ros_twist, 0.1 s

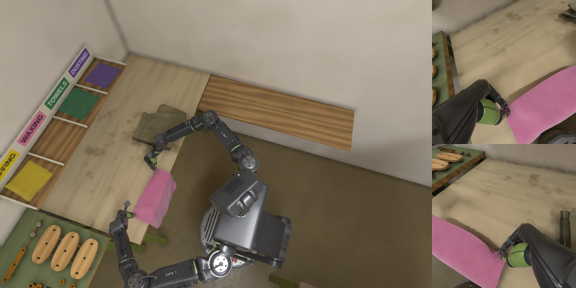R 563 -128 53, -34 46 -82, 94 12 -32, 0, tips 13 43 124, 17 52 126, 6 45 63, -10 43 56, -22 42 51. L 559 153 53, -34 -26 -90, -94 8 33, 0, tips 14 -40 125, 17 -50 125, 6 -45 62, -10 -43 56, -22 -42 51. Base. Camera 66 194 1429, 13 -39 -91, -95 -32 0

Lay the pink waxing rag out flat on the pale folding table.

right_twist: {linear: {x: 0.058, y: 0.004, z: -0.008}, angular: {x: 0.00, y: 0.04, z: 0.02}}
right_gripper: {position: 0.000}
right_thumb: {thumb_x: 0.000, thumb_y: 0.000, thumb_z: 0.000}
right_index: {index_x: 0.000, index_y: 0.000, index_z: 0.000}
right_middle: {middle_x: 0.000, middle_y: 0.000, middle_z: 0.000}
right_ring: {ring_x: 0.000, ring_y: 0.000, ring_z: 0.000}
right_little: {little_x: 0.000, little_y: 0.000, little_z: 0.000}
left_twist: {linear: {x: 0.066, y: -0.002, z: -0.003}, angular: {x: 0.02, y: 0.05, z: -0.02}}
left_gripper: {position: 0.000}
left_thumb: {thumb_x: 0.000, thumb_y: 0.000, thumb_z: 0.000}
left_index: {index_x: 0.000, index_y: 0.000, index_z: 0.000}
left_middle: {middle_x: 0.000, middle_y: 0.000, middle_z: 0.000}
left_ring: {ring_x: 0.000, ring_y: 0.000, ring_z: 0.000}
left_little: {little_x: 0.000, little_y: 0.000, little_z: 0.000}
cmd_vel: {linear: {x: 0.000, y: 0.000}, angular: {z: 0.00}}
